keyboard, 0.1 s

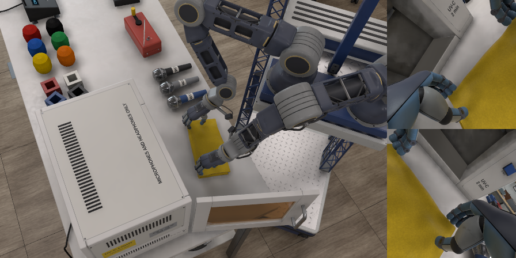R 75 1362 799, -2 100 -1, -95 -2 -31, 37, tips 12 14 104, 18 64 105, 3 64 105, -10 66 102. L 118 1362 622, -2 100 0, 98 2 21, 37, tips 13 -14 104, 17 -64 105, 4 -64 105, -10 -65 102. Camera 1395, 4 87 50, 100 -5 0

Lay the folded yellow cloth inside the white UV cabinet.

R> f4 L> f4
